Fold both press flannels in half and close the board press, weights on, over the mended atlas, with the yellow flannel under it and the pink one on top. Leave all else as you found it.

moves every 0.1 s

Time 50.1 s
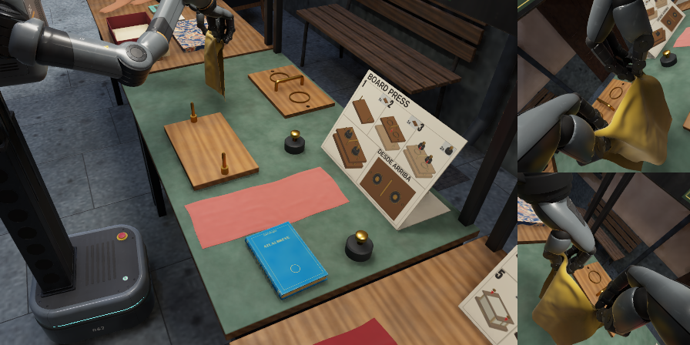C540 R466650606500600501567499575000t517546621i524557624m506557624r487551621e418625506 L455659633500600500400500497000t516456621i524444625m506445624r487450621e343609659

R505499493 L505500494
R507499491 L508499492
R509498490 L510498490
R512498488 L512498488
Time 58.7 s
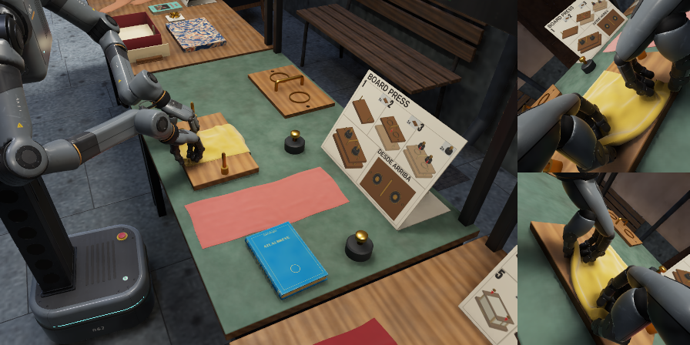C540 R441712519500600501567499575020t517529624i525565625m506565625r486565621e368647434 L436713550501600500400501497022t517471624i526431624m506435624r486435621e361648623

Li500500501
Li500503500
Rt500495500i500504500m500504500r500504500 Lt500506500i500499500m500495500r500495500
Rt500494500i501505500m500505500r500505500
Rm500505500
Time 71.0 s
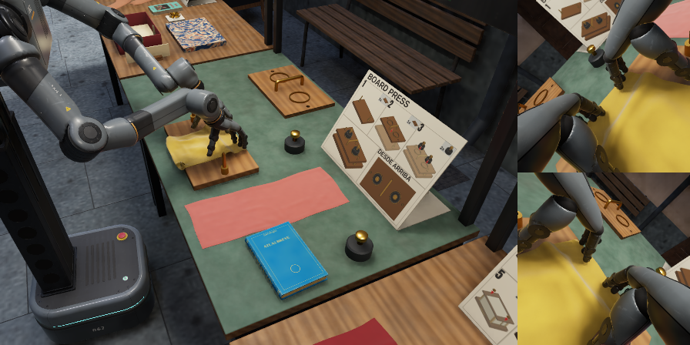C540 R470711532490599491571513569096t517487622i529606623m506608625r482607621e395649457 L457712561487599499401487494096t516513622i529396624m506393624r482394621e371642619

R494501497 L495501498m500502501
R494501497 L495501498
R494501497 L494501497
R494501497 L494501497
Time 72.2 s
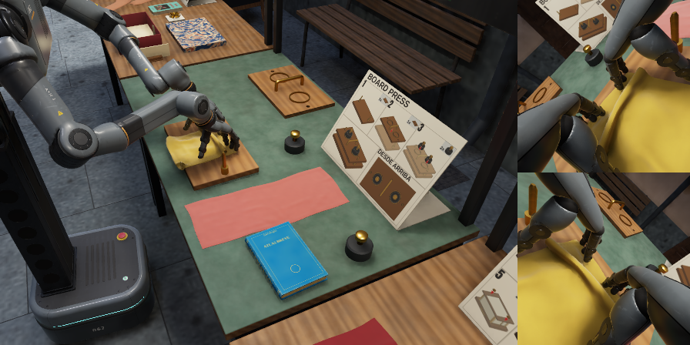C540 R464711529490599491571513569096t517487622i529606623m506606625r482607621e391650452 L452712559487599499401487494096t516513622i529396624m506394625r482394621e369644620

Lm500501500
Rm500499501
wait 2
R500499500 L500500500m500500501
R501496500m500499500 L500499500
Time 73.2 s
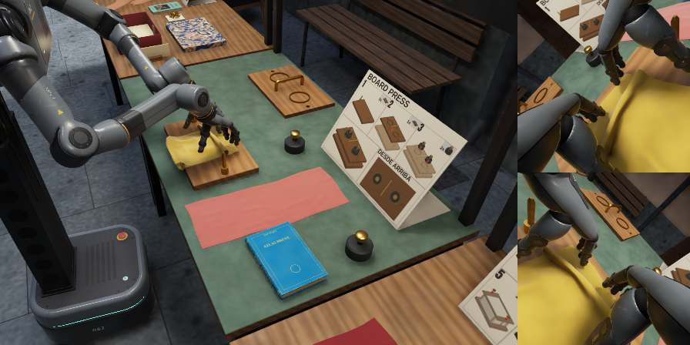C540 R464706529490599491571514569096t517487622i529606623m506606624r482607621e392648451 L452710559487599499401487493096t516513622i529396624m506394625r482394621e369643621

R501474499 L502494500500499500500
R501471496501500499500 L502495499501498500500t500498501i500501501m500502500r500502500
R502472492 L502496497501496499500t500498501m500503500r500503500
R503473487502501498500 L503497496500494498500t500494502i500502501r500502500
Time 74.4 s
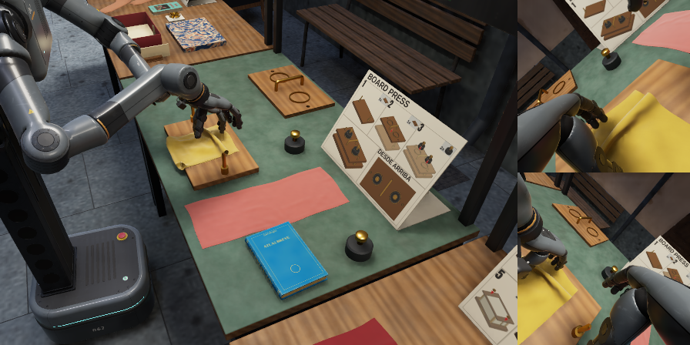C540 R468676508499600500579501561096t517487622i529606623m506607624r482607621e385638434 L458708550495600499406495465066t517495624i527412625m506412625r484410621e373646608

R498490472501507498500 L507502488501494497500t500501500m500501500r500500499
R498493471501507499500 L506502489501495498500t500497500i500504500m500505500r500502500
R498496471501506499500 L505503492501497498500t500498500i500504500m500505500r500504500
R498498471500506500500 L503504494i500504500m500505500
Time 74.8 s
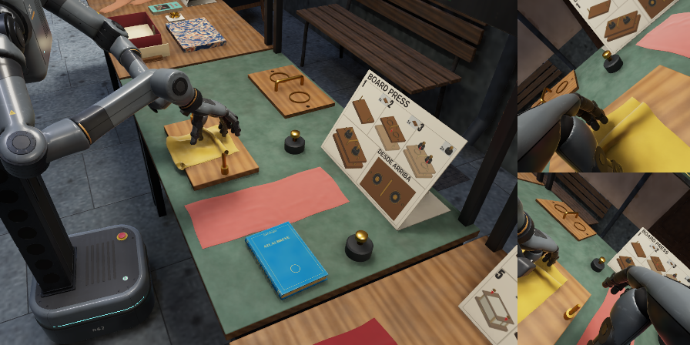C540 R467673497501600501584499554096t517487622i529606623m506607624r482607621e377635427 L460709546498600500408498460062t517493624i527415625m506415625r484413621e375645600

R497499471500505500500 L501505496500499499500t500497500i500504500m500504500r500505500
R497499471500504500500 L500505497500500499500r500504500
R497499473500504500500 L499506497500500499500
R497500475499503500500 L499506497t500497500e501499498
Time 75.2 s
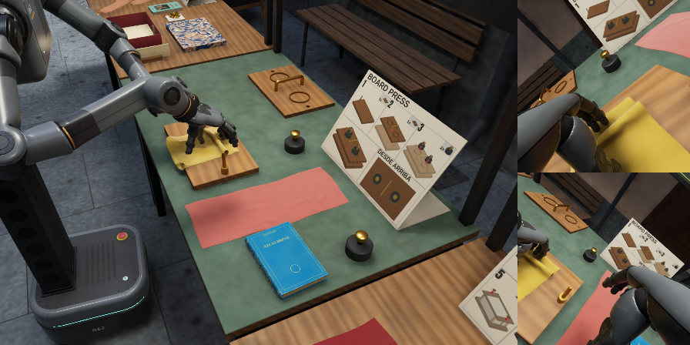C540 R466673484501600502588499548096t517487622i529606623m506607624r482607621e370632423 L461711545500600500409500459056t517490624i527418625m506418625r484418621e374646598

R497500479499502500500 L499506499501500499500t500498500i500502500m500502500
R498500484500502500500 L499505500t500491499i500506499m500504499
R498500490 Lt500501500i500501500m500501500r500501500
R499500494 L499501500t500500499i500498500m500499500
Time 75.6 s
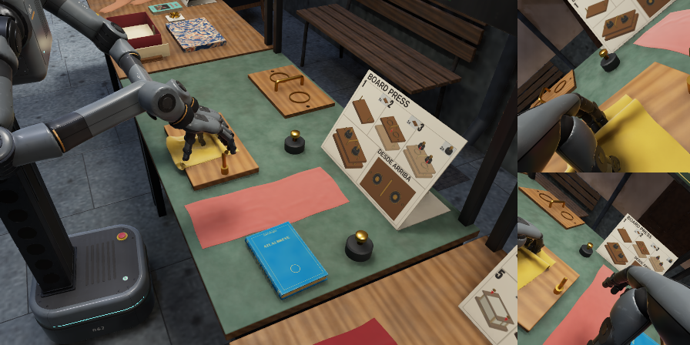C540 R465673477501600502589498546096t517487622i529606623m506607624r482607621e366631421 L460713544500600501409501459049t517486624i526422625m506421625r484419621e375646598

Lt500503500
hold
R500500500
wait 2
L500500500499500502500
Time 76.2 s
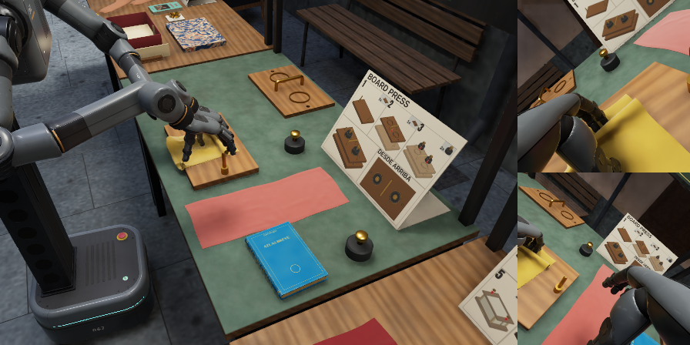C540 R465673477501600501589499546096t517487622i529606623m506607624r482607621e366630421 L460713544500600501409501459053t517488624i527419625m506419625r484419621e375646598

L500500500498500504500
L501501500498500504500
L501501500498500504500
L500501500
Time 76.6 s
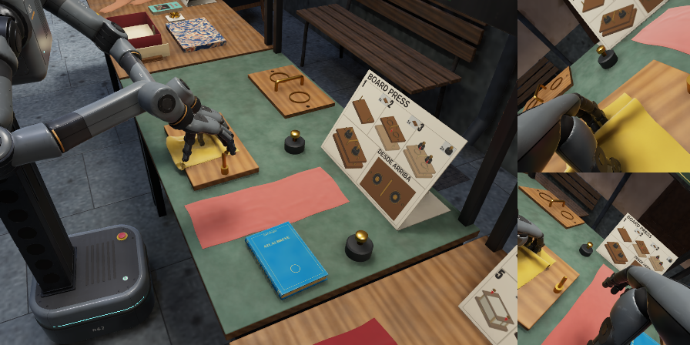C540 R465673477501600501589499546096t517487622i529606623m506607624r482607621e366630421 L460713544495600498409494460053t517488624i527419625m506420625r484419621e375645597

Lm500499500
hold
L500502500t500502500i500498500m500496500r500497500
L501502501i500497500
L503501501t500502500m500495500
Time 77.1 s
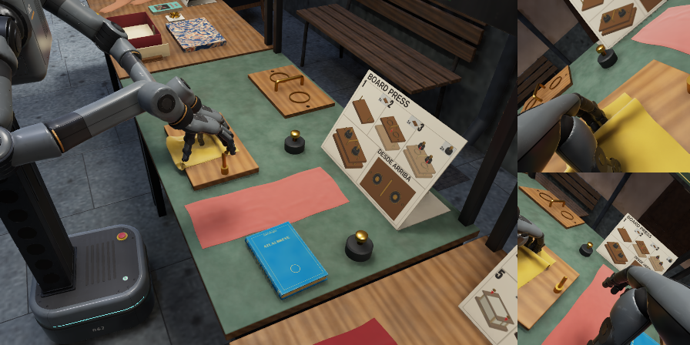C540 R465673477501600501589499546096t517487622i529606623m506607624r482607621e366630421 L460713544494600498409494460054t517489624i527419625m506418624r484418621e375645597

L504501502t500504500i501493500m500493500r500496500
L504501502t500502500i500495500m500495500r500498500
L503502502t500506500i501491500m500491500r499494500
L503501502t500503500i501494500m500495500r500498500
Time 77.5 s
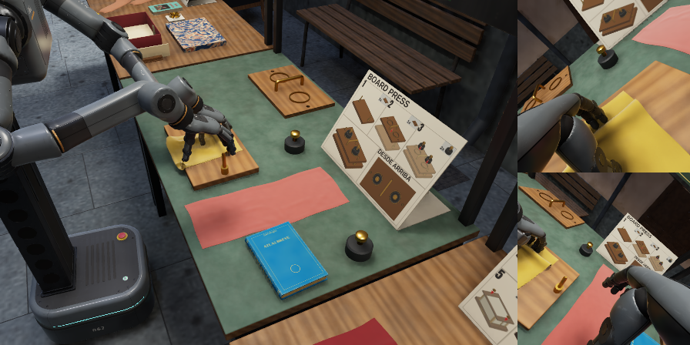C540 R465673477501600501589499546096t517487622i529606623m506607624r482607621e366630421 L462713545494600498409494460064t517492624i527413625m506412624r484413621e376645596

L503501502t500507500i501490500m500490500r499494500
L504502502t500503500i501494500m500494500r500497500
L504501502t500507500i501491499m500490500r499493500
L504501502t500504500i501495499m500493500r500496500
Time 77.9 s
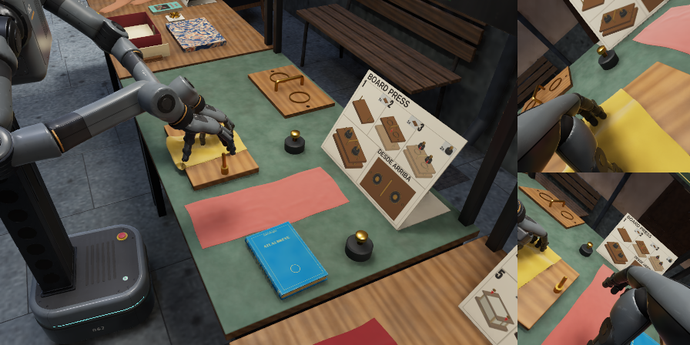C540 R465673477501600501589499546096t517487622i529606623m506607624r482607621e366630421 L463713545494600498409494460079t517498624i528403625m506404624r483408621e376644596

L504502502t500507500i500496500m500491500r499493500
L503502503i500501501r500496500
L503501503t500506500i500499501m500491500r499494499
L504501503
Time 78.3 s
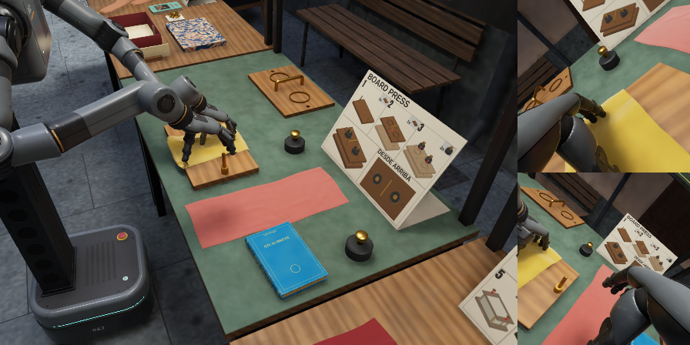C540 R465673477501600501589499546096t517487622i529606623m506607624r482607621e366630421 L465713546494600498409494460092t516506624i529399625m506396624r483401621e377644595

L504502502t501505499i500496499m500492500r499494500
L504502502
Lm500497500
L501501501
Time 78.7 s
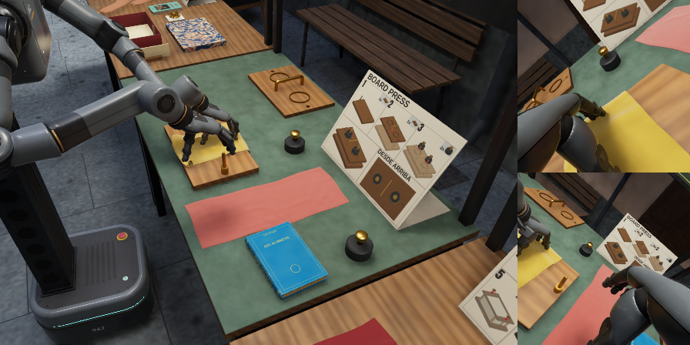C540 R465673477501600501589499546096t517487622i529606623m506607624r482607621e366630421 L466713547495600498409494460096t517511623i529397625m506389624r482395621e377643595

Lm500501501
Lm500503501
Lm500503501
Lm500504501
L500501500500500500500m500505501
L499500500502500496500m500506501
L498499500503500491500m500505500
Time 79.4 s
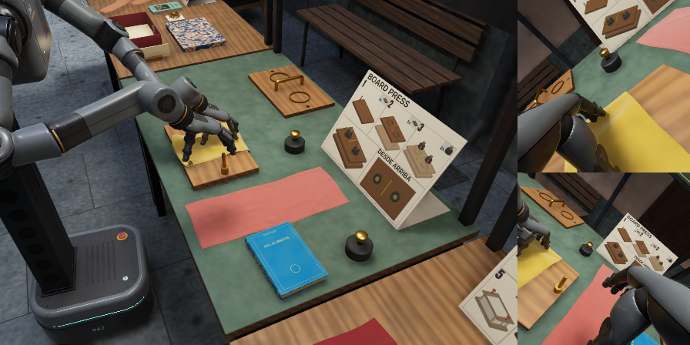C540 R465673477501600501589499546096t517487622i529606623m506607624r482607621e366630421 L466713547499600500409499460096t517511623i529397625m506395625r482395621e377644595

L498499500504500489500m500502500
L498501500504500490500m500500499
L498502499503500493500m500499500
hold
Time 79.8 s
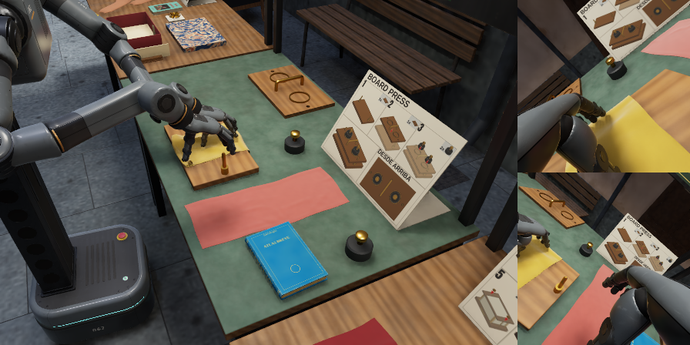C540 R465673477501600501589499546096t517487622i529606623m506607624r482607621e366630421 L466712547512599505409513460096t517511622i529397625m506395625r482395621e375646597

L500503500
hold
L500502500
L499501500
hold
L498502499
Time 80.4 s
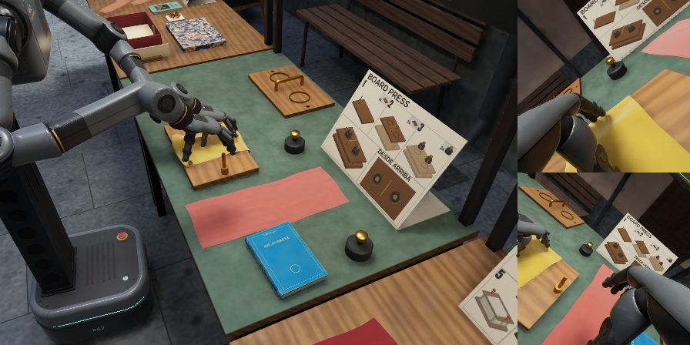C540 R465673477501600501589499546096t517487622i529606623m506607624r482607621e366630421 L466713547511599505409512460096t517511622i529397625m506395625r482395621e375646597

L496502499
L495501498
L495502498
L494502497
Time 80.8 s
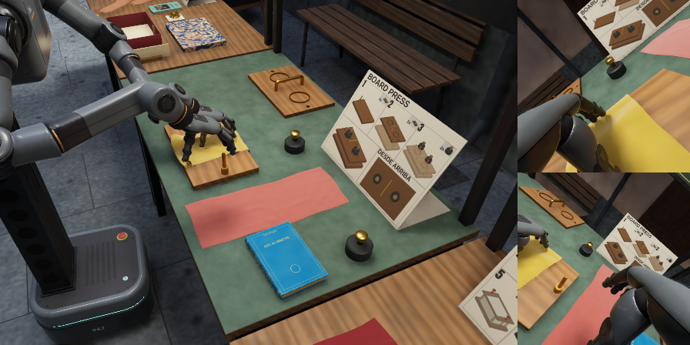C540 R465673477501600501589499546096t517487622i529606623m506607624r482607621e366630421 L465713546511599505409512460096t517510623i529397625m506395625r482395621e374646597

L494502498t500501500
L494502498
L494502498
L494502498
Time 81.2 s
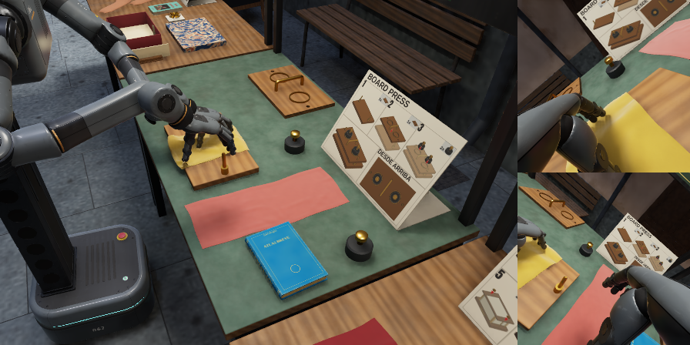C540 R465673477501600501589499546096t517487622i529606623m506607624r482607621e366630421 L462713545511599505409512460096t517511623i529397625m506395625r482395621e373647598

L495502498
L495502498t500501500
L496502499
L497502499
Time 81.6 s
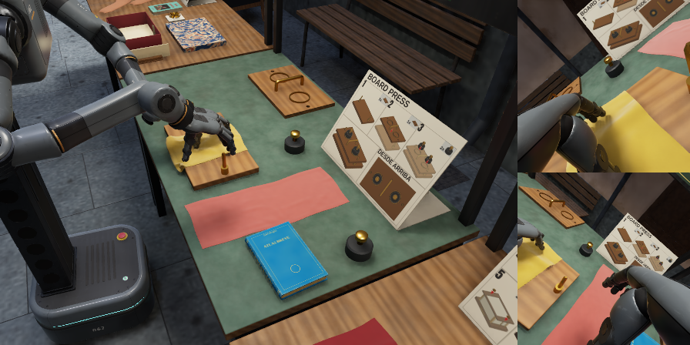C540 R465673477501600501589499546096t517487622i529606623m506607624r482607621e366630421 L460713544511599505409512460096t517511623i529397625m506395625r482395621e372648598

hold
hold
Lt500501500
hold
Lt500501500
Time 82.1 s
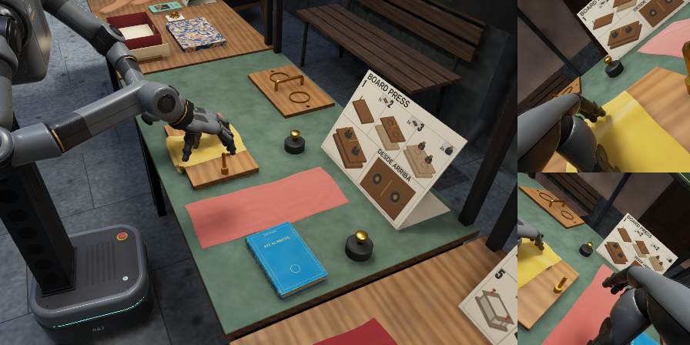C540 R465673477501600501589499546096t517487622i529606623m506607624r482607621e366630421 L460713544511599505409512460096t517511622i529397625m506395625r482395621e372648598

R500500503
R500500506i500499500m500499500 L499501501i500499500
R501500511 L499500501500500501500
R502500516500499501500t500502500i500498500m500498500r500498500 L500498501t500499500m500501500r500501500
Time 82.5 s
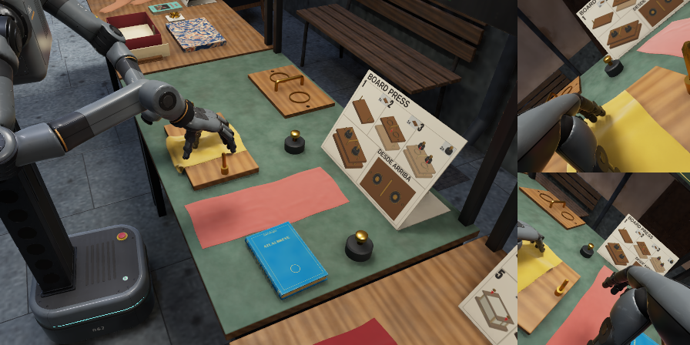C540 R465673480501600501589499546096t517487622i529605623m506606624r482607621e367631421 L460712544510599505409511460096t517511622i529396624m506395625r482395621e372648598

R503499522500497500500 L501497501500500501500
R504500527500497500500t500502500i500498501m500497500 L501496501499501501500t500498501i500501501m500502500r500502500
R505500531500497500500t499501501r500498500 L500494500499502501500
R506500533500496500500t499503501i500497501m500496500r500496500 L500494500499502502500t500497501i500503501m500502500r500502500
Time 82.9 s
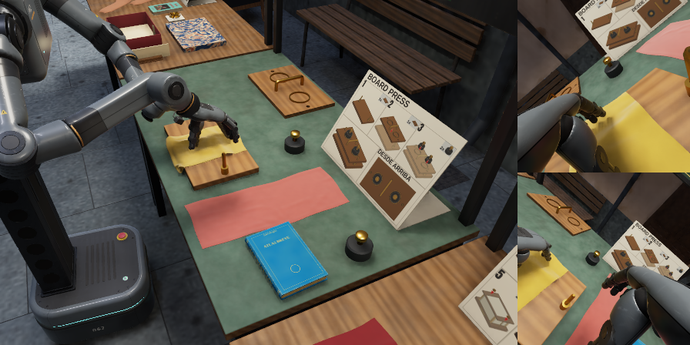C540 R467673492500600501587499550096t517490622i529603624m506603624r482604621e374633425 L460710544509600504408509461096t517510623i529398625m506397625r482397621e373648599

R507500534500495500500 L500494501499502502500t500494502i500501500m500501500r500502500
R508501533500495500500t500505501i500496500m500497500r500499500 L501495502500502502500t500496501i500501500m500502500
R510502533500495499500t500505501i500498500m500499500r500497500 L501495506500503502500t500496501i500499500m500501500r500503500
R511504532500495499500t500511502i500495501m500497500r501494500 L501495512499505502500t500490501i500502500m500503500r500505500
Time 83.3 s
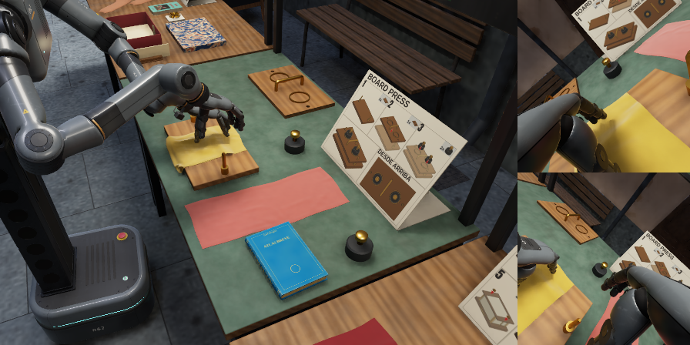C540 R471674506500600501583499556088t517495624i528599625m506600624r483600621e384637432 L460708546506600503407506465088t517504624i528402626m506399625r483400621e373647601

R511506532500494500500t500504500i500496500m500495500r500496500 L502495516499506502500t500497500i500500499m500504500r500504500
R511508531500494500500t500507501i500495501m500497500r500495500 L503496519499506503500t500499499i500503499m500505500r500504500
R511510531501494500500t500497499i500500499m500498500r500499500 L503496520499507502500t500501499i500502498m500505500r500504500
R510511530501494500500t500502499i500497499m500495500r500496500 L503496521499507502500t500499499i500504498m500505500r500504500
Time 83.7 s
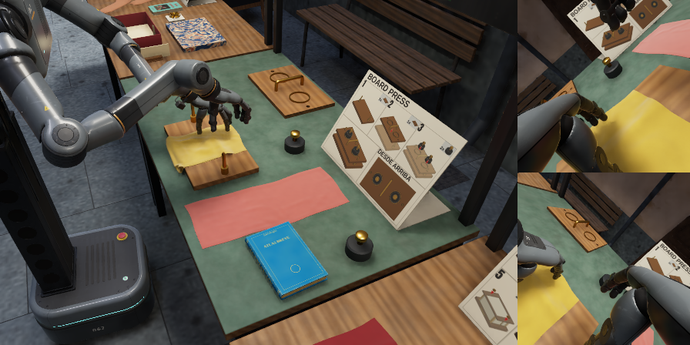C540 R476678520499600501577500564079t517500624i528595625m506596624r483595621e393640441 L461707554503600501403503475078t517501624i528408626m506404625r483405621e372646610

R508513530500495499500t500501499i500497499r500496500 L504497522500508502500t500497500i500505499m500505500r500504500e499492521
R505516530500496499500t500505499i499495500m500493500r501493500 L505498521500508502500t500496500i500503500m500507500r500504500e500491520
R501521527500496500500t500505500i499493500m500495500r500496500 L505500519499507501500t500496500i500504500m500505500r500504500
R499524523500497500500t500505500m500495500r500496500 L506500516499507501500t500494500i500503500m500505500r501507500
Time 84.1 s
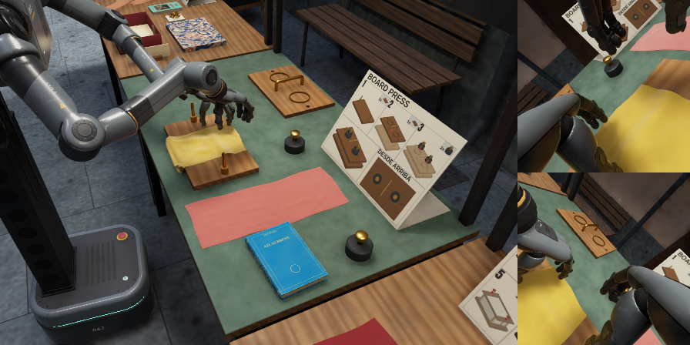C540 R478686532499600500573500569067t517505623i527588624m506589624r484589621e398643451 L463706563501600500401500486068t517496624i527412625m506411625r484410621e371643618

R499527519501498500500t500506500i499494500m500495500r500495500 L506501512500506501500t500496500i500503500m500505500r500505500
R498529515500499500500i500495500m500495500 L506502510500505500500t500496500i500504500m500505500r500504500
R498532510500499500500t500505500m500495500r500495500 L504504507500503500500t500496500m500505500r500505500
R499532507t500507500i500495500m500498500 L502506504500502500500i500504500
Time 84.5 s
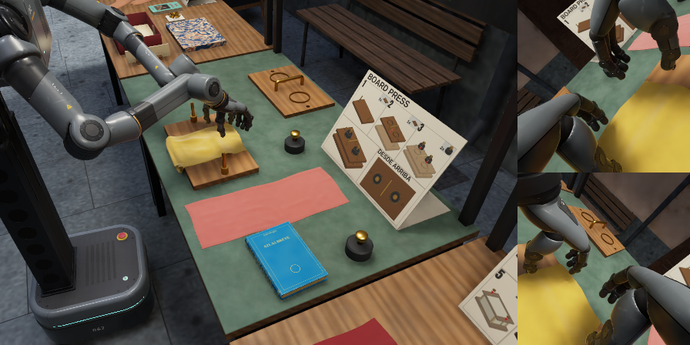C540 R477699538499600500572500570055t517511623i527582624m506583624r484583621e398647457 L466707566500600500400500492058t517491624i527417625m506417625r484417621e371641620

R499532504t501515499i499491500m500496500 L501508502t500496500r500503500
R500529502t500502500i500499500m500499500r500499500 L500510500t500493500i500504500m500502500
R500523500t500496500i500503500 L500510500t500499500i500501500m500501500
R499518500 L500509500t500496500i500503500m500502500
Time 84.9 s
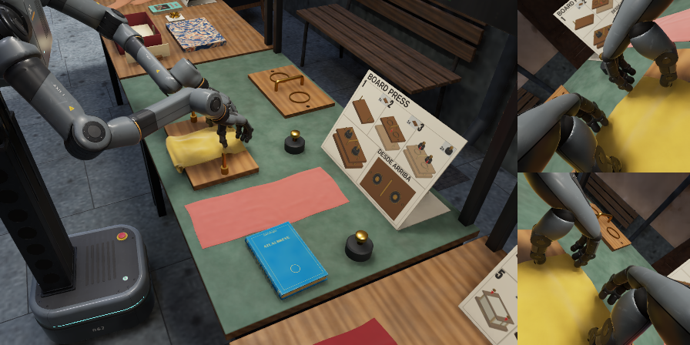C540 R477710539499600501571500570049t517515623i527580624m506582624r484582621e396650461 L466711567500600500400500493051t517487624i527420625m506419625r484418621e371642619

R499512500 L500507500t500502500i500499500m500499500
R500507500 L499504500m500499500
Lm500499500
R500501500 L500500500
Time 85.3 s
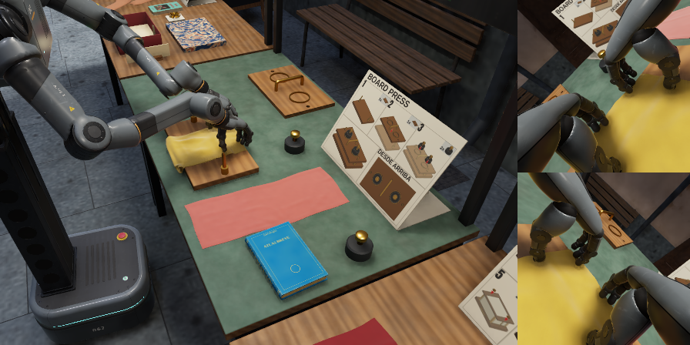C540 R477713539499600501572500570053t517512623i527581624m506582624r484582621e396651462 L466713566500600500400500493053t517488624i527419625m506418625r484418621e371643618

hold
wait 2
R499502500501500499500 L499502499500500499500
R499504499 L497504499500500498500
R499504499501500499500 L497504499
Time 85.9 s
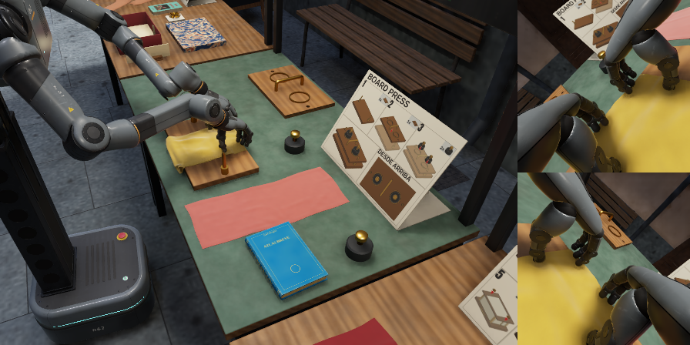C540 R477714539500600502571499570053t517512623i527581624m506582624r484582621e395652462 L465713566502600500400502493053t517488624i527419625m506418625r484418621e370644618

L498504500
Lt500501500
R500504500
hold
Rt500499501 Lt500502500
hold
Rt500501500i500498500m500498500r500498500 Lt500501500r500502500
R499504498t501505500i500497500m500499500r501494500 L499504500t500495500i500503500m500502500r501506500
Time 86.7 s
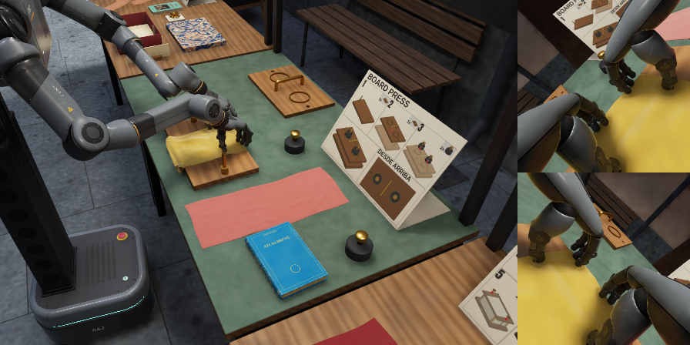C540 R477714539501600502571498570053t516513624i527581624m506582624r484582621e395652462 L465713566502600500400502493052t517487623i527419625m506418625r484418621e370644618

Rt501513499i499493500m500497500 L498504500t501489499i500506499m500503499
R499504498500500500500t502523496i499488499m500494499r500495500 L497504500t502479497i499511498m500506499
R499504498t503530492i499484497m500491498r500497500 L498504501t503470493i499516497m500510498r500503500
R499504498t502523494i499487497m500490498r500494500 L499504501500500501500t502477495m500509499r500505500
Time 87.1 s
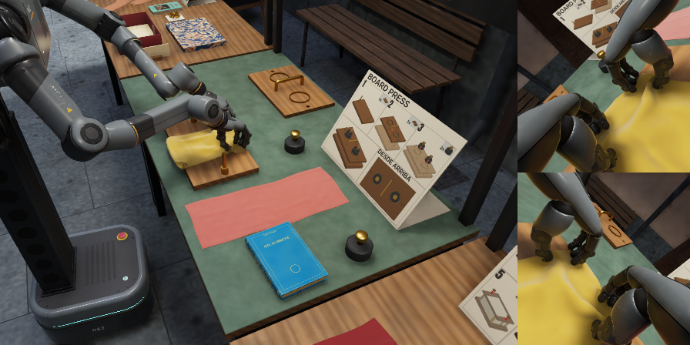C540 R476714538501600502571498570023t518533620i526569623m506575623r485575621e395652461 L464714566502600500400502493025t518469621i526430623m506424624r485424621e369644619

R499502498499500501500t501510498i499493499m500493500r501494500 L499502501t499512503i500496502m500500501r500501500
R498502498t499496502i500500501m500498501r500496500 L497502500i501490502m500498502
R498502498t498485505i501506502m500501502r500500499 L497503500500500501500t499518504i501491502m500499502r500501500
R498503498t498480505i501509502m500503502r500502500 L497504500t499510501i500495501m500501501r500501500
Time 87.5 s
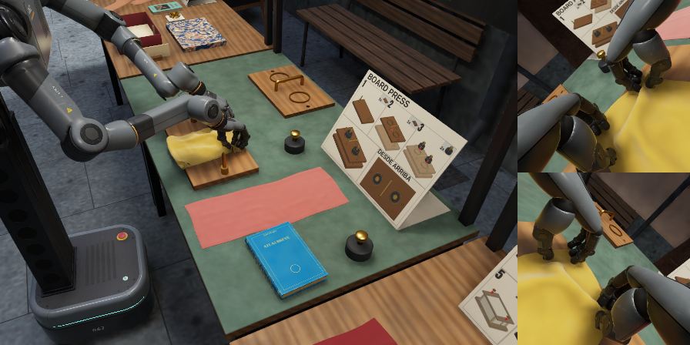C540 R475714538500600501571499570013t518538620i525564623m506570623r485570621e394652461 L464714566501600500400501493032t517475623i526427624m506426625r485426621e369644619

R499503498499500501500t499485504i501507502m500501502r500501500 L497504501500499502500t500504501i500501501m500503500r500503500
R499504498499500502500t499489502 L497505501t500497500i500501500m500501500r500505500
R499505498499500502500t500496502i500500501m500498501r500497500 L497505501500500502500t501490498i500505499m500502499
R498505497t500503500i500499500m500499500r501494500 Lt502480495i499510497m500505498
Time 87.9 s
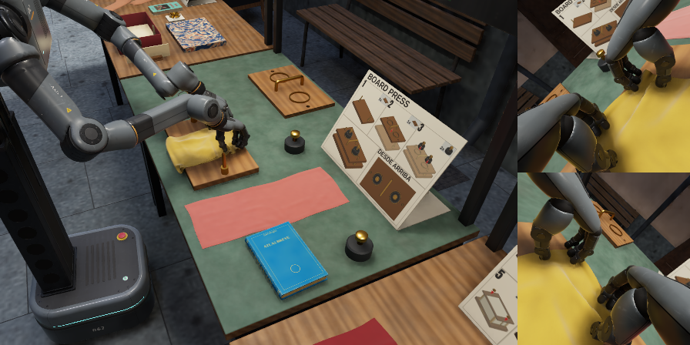C540 R475714537499600501571500570029t517525623i526570625m506571625r485571621e394651460 L463714566500600500400500493033t517476623i526427625m506428625r485430621e369644619

R498505497498500502500t501510498i500496499m500498499 L498504501500500502500t502474492i499515497m500507498
R498504497t501517496i499492498m500495499r500496500 L497503500500500503500t503473489i499517495m500509497r500501500
R498504497t502522493i499488497m500493498r500498500 L497503501t502480491i499514496m500508498r500503500
R498503496498501502500t503526489i499485495m500491497 L498503501500499502500t501489495i499510497m500506499r500504500
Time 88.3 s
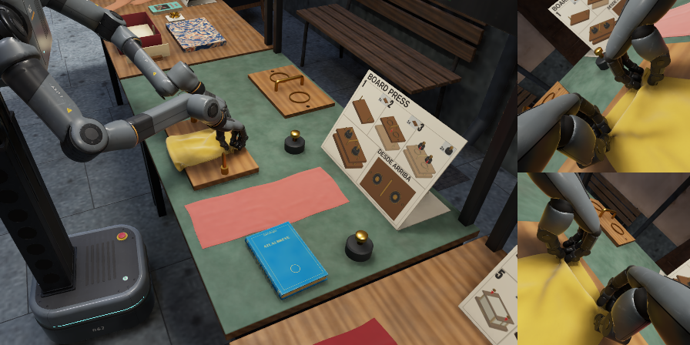C540 R474714537498600499571502570008t518540620i525562623m506566623r486565621e394651460 L462714566497600499400497493000t518452616i525439622m506437621r486433621e369644619

Rt502517493i499489497r500497500 L498503501t501493498i499508498r500504500
R500502498499500501500t501507498i499494498m500497500 L498503501501500502500t501497500i499507499m500501501r500504500
Rt501501501i500495499r500497500 Lt500502502i500505500m500500502r500504500
Rt500497502i500497500m500500502r500497500 Lt500505503i500503500m500499502
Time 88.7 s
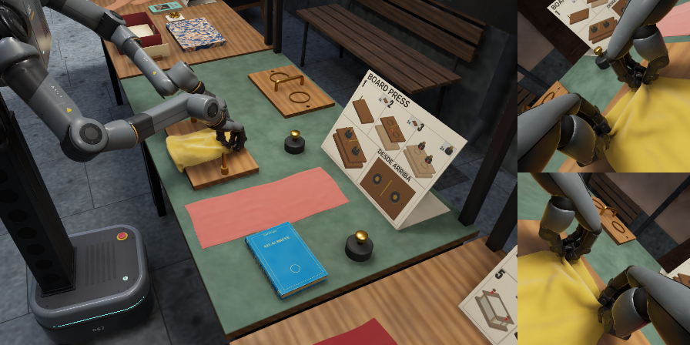C540 R474714536497600498571504570000t518548618i525561623m506561622r486562621e395651460 L461714565496600500400496493000t518452618i525438623m506439623r486438621e369644619

Rt500494503i500498500m500501501r500497500 Lt499507503i500502500r500503500
Rt500493503i500499500m500501501r500497500 Lt499506503i500501500
Rt500493503i500500501m500501501 Lt499506503i500500501r500502500
Rt500494502i500501501 Lt500505502i500499501m500499501
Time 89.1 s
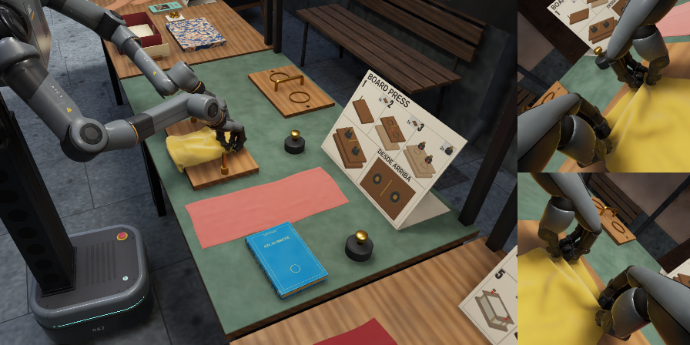C540 R474714536497600498571504570003t518541621i525560623m506561623r486559621e395651460 L461714565496600500400496493004t517459622i525439624m506439624r486441621e369644619

Rr500499500 Lr500501500
Rr500499500 Lr500501500
Rt500498501
Ri500502501 Lt500501500
Rt499498501m500501501
Lt500502500
